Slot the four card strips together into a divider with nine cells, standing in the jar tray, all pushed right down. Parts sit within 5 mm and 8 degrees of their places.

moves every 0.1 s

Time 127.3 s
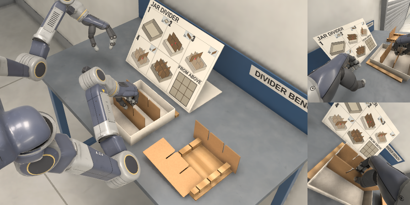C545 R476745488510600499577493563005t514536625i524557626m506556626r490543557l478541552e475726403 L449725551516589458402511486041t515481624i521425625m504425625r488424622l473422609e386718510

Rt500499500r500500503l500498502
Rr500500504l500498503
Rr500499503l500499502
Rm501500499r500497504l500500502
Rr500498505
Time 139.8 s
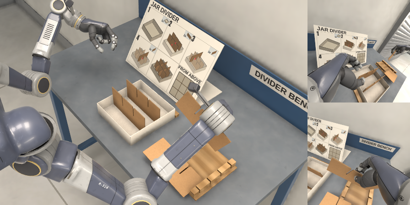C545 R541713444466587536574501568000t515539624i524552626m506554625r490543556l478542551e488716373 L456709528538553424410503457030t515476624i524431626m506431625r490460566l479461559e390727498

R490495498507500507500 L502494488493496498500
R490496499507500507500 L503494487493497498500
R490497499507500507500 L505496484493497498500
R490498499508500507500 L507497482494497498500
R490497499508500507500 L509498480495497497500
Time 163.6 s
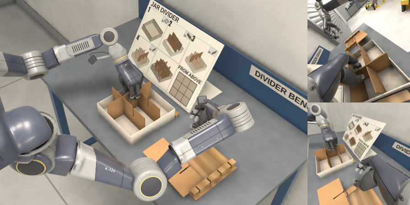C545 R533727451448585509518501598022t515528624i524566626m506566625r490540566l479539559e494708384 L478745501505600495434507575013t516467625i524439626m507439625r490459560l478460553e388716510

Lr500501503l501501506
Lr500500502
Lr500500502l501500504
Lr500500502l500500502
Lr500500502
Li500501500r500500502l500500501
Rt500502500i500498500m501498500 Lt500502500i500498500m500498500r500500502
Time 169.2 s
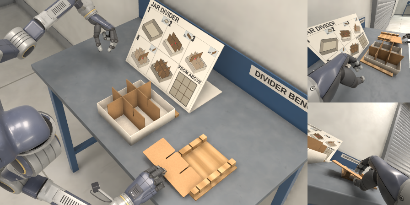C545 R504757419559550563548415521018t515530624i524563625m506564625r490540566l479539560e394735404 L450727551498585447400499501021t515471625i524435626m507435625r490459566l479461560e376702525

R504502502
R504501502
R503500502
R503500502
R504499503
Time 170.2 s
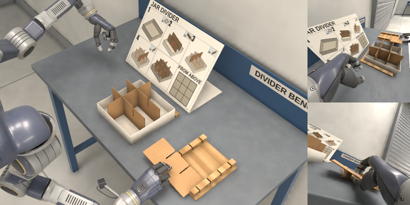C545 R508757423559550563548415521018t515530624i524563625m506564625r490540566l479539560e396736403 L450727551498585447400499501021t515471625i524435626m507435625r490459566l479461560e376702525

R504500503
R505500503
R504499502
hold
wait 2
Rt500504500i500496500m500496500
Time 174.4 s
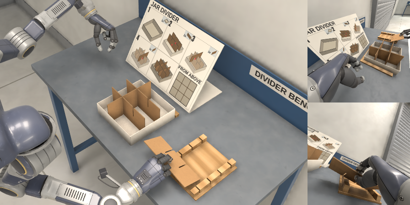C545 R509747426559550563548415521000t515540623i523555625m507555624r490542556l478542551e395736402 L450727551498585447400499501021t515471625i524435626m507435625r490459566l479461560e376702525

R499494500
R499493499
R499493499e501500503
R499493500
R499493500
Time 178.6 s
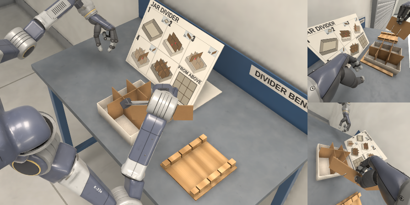C545 R504713455504598521502479598000t515539623i523554625m506554624r490543556l478542551e480725374 L451727551498585447400499501021t515471625i524435626m507435625r490459566l479461560e376702525

R491497517495489500500
R491497517496489500500
R491498516496489500500
R492498516495489500500
R492498517495489500500e513481515
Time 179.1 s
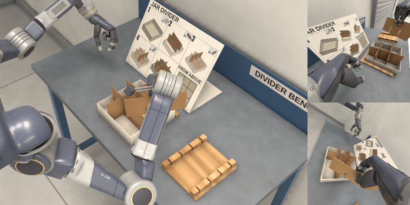C545 R500712464500599512481488597000t515539623i523554625m506554624r490543556l478542551e488717382 L451727551498585447400499501021t515471625i524435626m507435625r490459566l479461560e376702525

R492498517496489499500
R491498516496489499500
R491498516496489500500
R492498516496489500500
R491500516496488500500
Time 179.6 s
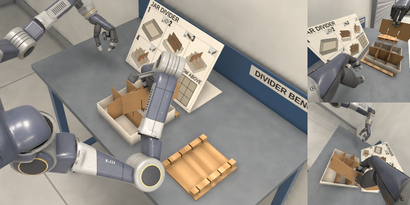C545 R496711474499600504461496592000t515539623i523554625m506554624r490543556l478542551e493709391 L451727551498585447400499501021t515471625i524435626m507435625r490459566l479461560e376702525

R489502516497488500500
R487504516498488500500
R487505516498489499500
R488506516499490499500
R489507514500491500500
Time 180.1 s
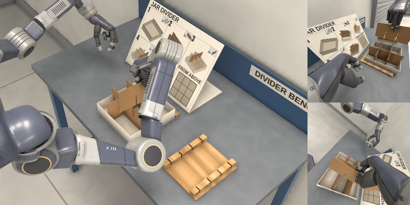C545 R490714483499600499442501581000t515539623i523554625m506554624r490543556l478542551e493704402 L451727551498585447400499501021t515471625i524435626m507435625r490459566l479461560e376702525

R492506510501493500500
R495503506501496500500
R497501502
hold
R499500498500500500500
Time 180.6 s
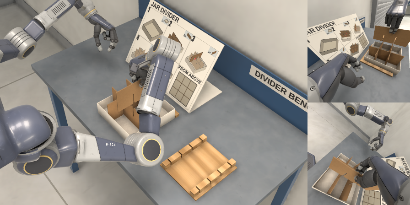C545 R488716487499600499436500577000t515539623i523554625m506554624r490543556l478542551e492704405 L450727551498585447400499501021t515471625i524435626m507435625r490459566l479461560e376702525

hold
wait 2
R500501499
R500503498499499500500
R499507498
R499508498
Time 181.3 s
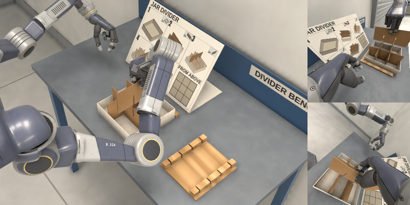C545 R488718486499600498435501576000t515539623i523554625m506554624r490543556l478542551e491704405 L450727551498585447400499501021t515471625i524435626m507435625r490459566l479461560e376702525

R499507498
R499504498
R499502498499499500500
R500500498
R500499499500500500500
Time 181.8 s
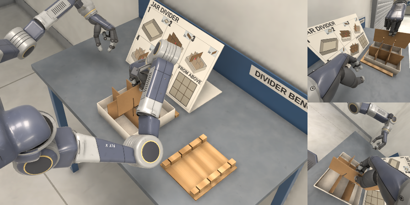C545 R487720486499600497435502576000t515539623i523554625m506554624r490543556l478542551e491705405 L450727551498585447400499501021t515471625i524435626m507435625r490459566l479461560e376702525

hold
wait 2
R499500499
R499500500501501501500
R499502500
R499504499
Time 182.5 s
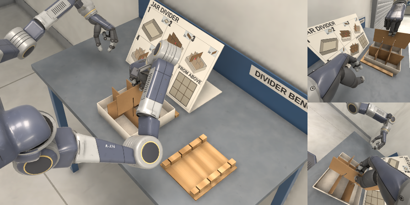C545 R487720486498600498436500577000t515539623i523554625m506554624r490543556l478542551e491706404 L450727551498585447400499501021t515471625i524435626m507435625r490459566l479461560e376702525

R499505499
R499505499
R499505499
R499505499
R499505499
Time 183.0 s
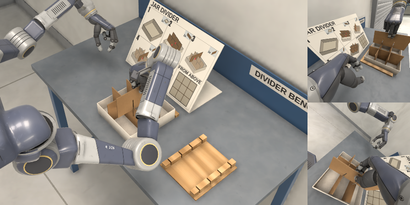C545 R487724486498600498436500577000t515539623i523554625m506554624r490543556l478542551e490708404 L450727551498585447400499501021t515471625i524435626m507435625r490459566l479461560e376702525

R500505499
R500505499
R499506498
R499506498
R500505499e502500498
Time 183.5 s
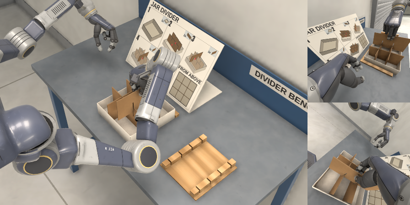C545 R487727486498600498436500577000t515539623i523554625m506554624r490543556l478542551e489709403 L451727551498585447400499501021t515471625i524435626m507435625r490459566l479461560e376702525

R500505499
R500504498
R500505498t499504498
hold
R500501499
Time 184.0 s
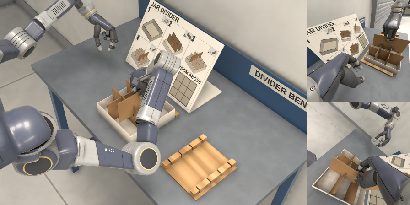C545 R487730486498600498436500577000t515539623i523554625m506554624r490543556l478542551e489710402 L451727551498585447400499501021t515471625i524435626m507435625r490459566l479461560e376702525

hold
hold
hold
hold
R499500498501500500500
R499501498502501500500
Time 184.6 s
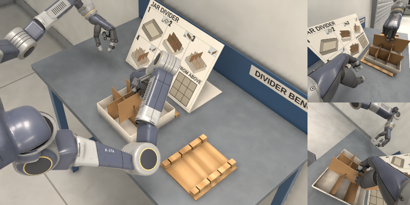C545 R487730486498600499436499577000t514539623i523554625m506554624r490543556l478542551e489710402 L451727551498585447400499501021t515471625i524435626m507435625r490459566l479461560e376702525

R500503499502501500500
R500504499
R499503499
R499503499
R499503499
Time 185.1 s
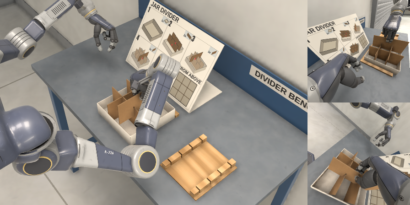C545 R487732486498600500436498577000t514539623i523554625m506554624r490543556l478542551e488712401 L451727551498585447400499501021t515471625i524435626m507435625r490459566l479461560e376702525

R499503499
R499502499
R500503499
R500503499
R499503499
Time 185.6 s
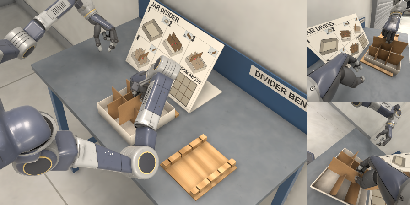C545 R487734486498600500436499577000t514539623i523554625m506554624r490543556l478542551e488713401 L451727551498585447400499501021t515471625i524435626m507435625r490459566l479461560e376702525

R499502499
R499502498
R499502498t500504500
hold
hold
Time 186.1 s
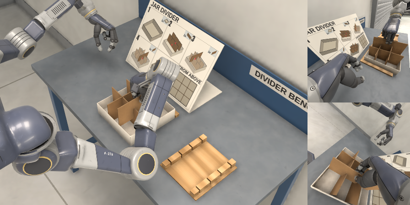C545 R487735486498600500436498577000t514539624i523554625m506554624r490543556l478542551e487714400 L451727551498585447400499501021t515471625i524435626m507435625r490459566l479461560e376702525

hold
hold
R500501499
R500503499
R499505499
R499505499
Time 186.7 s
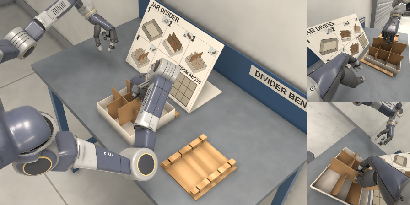C545 R487736486498600500436498577000t514539624i523554625m506554624r490543556l478542551e487714400 L451727551498585447400499501021t515471625i524435626m507435625r490459566l479461560e376702525

R499505499t501505498m500497499
R499505499
R499506499
R499506499
R500505499
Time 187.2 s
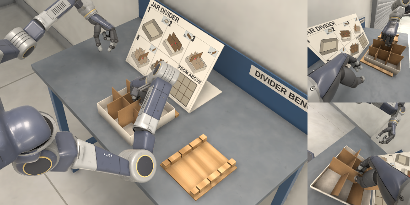C545 R487739486498600500436499577000t515539623i523554625m506554624r490543556l478542551e486716400 L450727551498585447400499501021t515471625i524435626m507435625r490459566l479461560e376702525

R500504499
R499505499
R499505499
R500504499
R500503499
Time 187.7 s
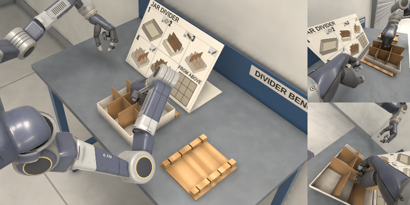C545 R487742486498600500436498577000t515539623i523554625m506554624r490543556l478542551e485717399 L450727551498585447400499501021t515471625i524435626m507435625r490459566l479461560e376702525

R500503499
R500503499
R500503499
R499503498
R499502498
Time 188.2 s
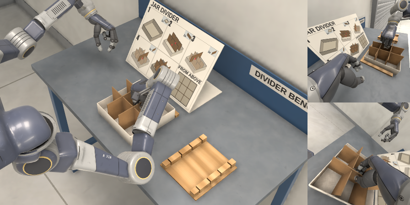C545 R487744486498600500436498577000t515539623i523554625m506554624r490543556l478542551e485718399 L451727551498585447400499501021t515471625i524435626m507435625r490459566l479461560e376702525

R500501499
R500501499
R499502499
hold
R500502499
hold
R500499499
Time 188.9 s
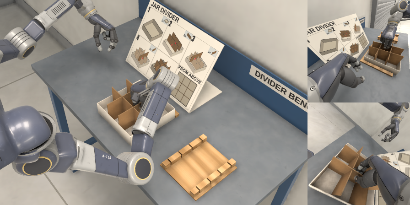C545 R487745486498600501436498577000t515540623i523554625m506554624r490543556l478542551e485718399 L450727551498585447400499501021t515471625i524435626m507435625r490459566l479461560e376702525

hold
hold
R499500499
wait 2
Rt500504499i500498500
Rt500501500i500499500m500499500
Rt500499500i500501500m500501500
Rt500498500i500502500m500502500
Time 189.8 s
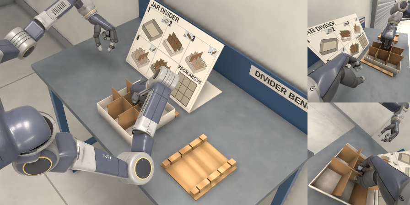C545 R487745487498600500436498577001t515538624i524554625m506554625r490543556l478542551e485718399 L450727551498585447400499501021t515471625i524435626m507435625r490459566l479461560e376702525

Rt500497500i500504500m500504500
Rm500503500
Ri500503500m500503500r500499502l500499501
Rt500498500i500502500m500502500r500499504l501497503
Ri500502500m500502500l500499504
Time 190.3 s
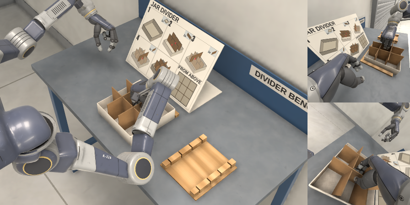C545 R487745487498600500436499577007t515536624i524558625m506558624r490542557l478541551e485718399 L451727551498585447400499501021t515471625i524435626m507435625r490459566l479461560e376702525

Rt500498501m500502501r500499506l500499503
Rl500501504
Rr500499505l501499504
Rr500499503l501499504
Rt501497500i500503501m500503500r500500502
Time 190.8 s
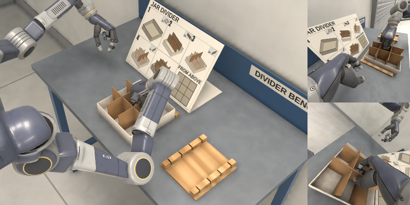C545 R487745487498600500436498577012t514533625i524560625m506561625r490540565l479539558e485718399 L451727551498585447400499501021t515471625i524435626m507435625r490459566l479461560e376702525

R500493499t501490500i500510501m500509500r500500501
R500485499m500509500
R500474499
R500466498
R502463495500502501500
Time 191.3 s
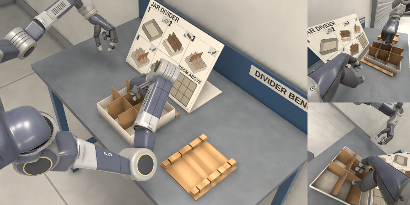C545 R488735486498600501436498577031t515524625i524570626m506570625r490540566l479539559e487714401 L451727551498585447400499501021t515471625i524435626m507435625r490459566l479461560e376702525

R505467491500504503500
R512478486499508505500
R519489481498511506500
R523496479498513507500
R524498478498514508500e504501483
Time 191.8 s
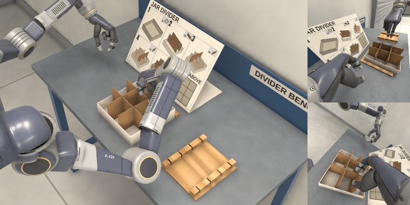C545 R495725479489599500450495586031t515524625i524570626m506570625r490540566l479539559e490712396 L451727551498585447400499501021t515471625i524435626m507435625r490459566l479461560e376702525

R525499478497515508500
R525499477497514508500
R524498476498514508500
R524498476498514507500
R523499476498514507500
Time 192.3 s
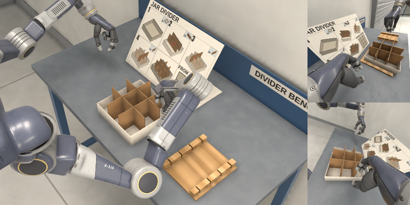C545 R508724467474597501476493597031t515524625i524570626m506570625r490540566l479539559e490713387 L451727551498585447400499501021t515471625i524435626m507435625r490459566l479461560e376702525

R522500477498514508500
R522500478497514508500
R523499477497514507500
R523498476498514507500e503496486
R523497477498514507500
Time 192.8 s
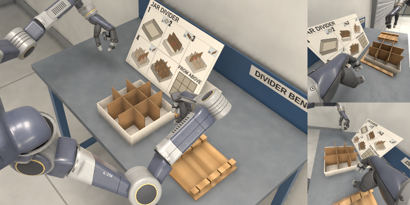C545 R519724456462592505501495600031t515524625i524570626m506570625r490540566l479539559e491714380 L451727551498585447400499501021t515471625i524435626m507435625r490459566l479461560e376702525

R521497479498513507500
R518498482498511506500
R513499487498508504500
R508498492499505502500
R503499496
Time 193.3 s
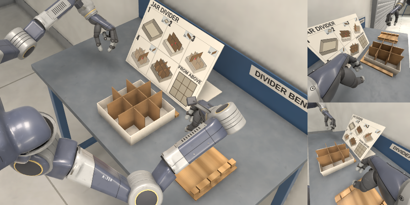C545 R529723446453588511522500598031t515524625i524570626m506570625r490540566l479539559e492712376 L451727551498585447400499501021t515471625i524435626m507435625r490459566l479461560e376702525

R500499498500501500500
hold
hold
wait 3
R498499500
hold
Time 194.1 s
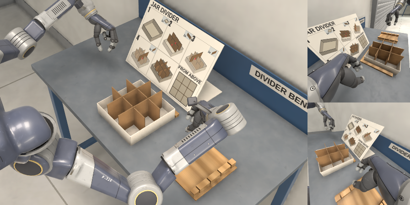C545 R529723446453588511523500597031t515524625i524570626m506570625r490540566l479539559e492712376 L451727551498585447400499501021t515471625i524435626m507435625r490459566l479461560e376702525

hold
R499499500
hold
hold
hold
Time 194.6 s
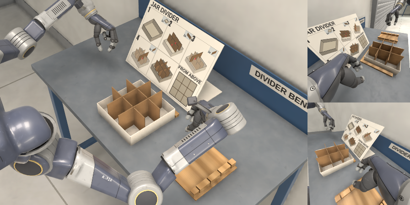C545 R529722446453588511523500597031t515524625i524570626m506570625r490540566l479539559e492712376 L451727551498585447400499501021t515471625i524435626m507435625r490459566l479461560e376702525

hold
hold
